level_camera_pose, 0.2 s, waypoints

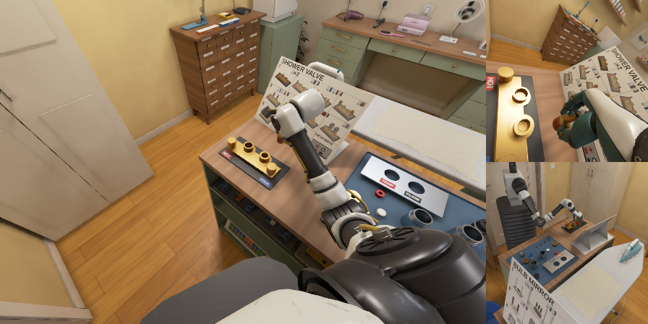R 146 504 546, 1 100 0, -9 0 100, 23, tips 15 27 124, 24 64 125, 6 65 125, -10 43 56, -22 42 50. Base. Head -25 50. Camera 642, 0 77 63, 100 0 0
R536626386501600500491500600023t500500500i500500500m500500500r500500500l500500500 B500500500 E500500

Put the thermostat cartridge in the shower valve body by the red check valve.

R537626386500600500491500600008t501515496i498491497m500494497r501499500l501499501 B519524549
